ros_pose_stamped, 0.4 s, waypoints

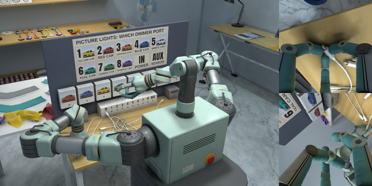R 497 17 273, 64 62 -45, -77 52 -38, 33, tips 0 29 103, 20 11 146, -20 11 146. L 457 273 0, 0 0 -100, 98 18 0, 12, tips 0 15 132, 11 -7 131, -11 -7 131. Base. Camera -627 583 924, 76 -45 -47, -51 -86 0
right_pose: {position: {x: 0.4969, y: 0.0166, z: 0.2727}, orientation: {x: -0.483, y: 0.701, z: 0.086, w: 0.517}}
right_gripper: {position: 0.0332}
right_thumb: {thumb_x: 0.0000, thumb_y: 0.0287, thumb_z: 0.1026}
right_index: {index_x: 0.0197, index_y: 0.0111, index_z: 0.1463}
right_middle: {middle_x: -0.0196, middle_y: 0.0112, middle_z: 0.1465}
left_pose: {position: {x: 0.4569, y: 0.2727, z: 0.0001}, orientation: {x: -0.639, y: -0.770, z: 0.003, w: 0.000}}
left_gripper: {position: 0.0117}
left_thumb: {thumb_x: 0.0000, thumb_y: 0.0155, thumb_z: 0.1316}
left_index: {index_x: 0.0111, index_y: -0.0073, index_z: 0.1313}
left_middle: {middle_x: -0.0107, middle_y: -0.0070, middle_z: 0.1307}
base: {forward: 0.0000, left: 0.0000, turn_left: 0.000}

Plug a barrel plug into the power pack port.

right_pose: {position: {x: 0.4970, y: 0.0169, z: 0.2733}, orientation: {x: -0.482, y: 0.701, z: 0.086, w: 0.518}}
right_thumb: {thumb_x: 0.0000, thumb_y: 0.0287, thumb_z: 0.1025}
right_index: {index_x: 0.0201, index_y: 0.0112, index_z: 0.1464}
right_middle: {middle_x: -0.0194, middle_y: 0.0113, middle_z: 0.1462}
left_pose: {position: {x: 0.4889, y: 0.2282, z: 0.1496}, orientation: {x: -0.764, y: -0.643, z: -0.037, w: -0.046}}
left_gripper: {position: 0.0000}
left_thumb: {thumb_x: 0.0000, thumb_y: 0.0114, thumb_z: 0.1299}
left_index: {index_x: 0.0104, index_y: -0.0030, index_z: 0.1304}
left_middle: {middle_x: -0.0098, middle_y: -0.0040, middle_z: 0.1308}
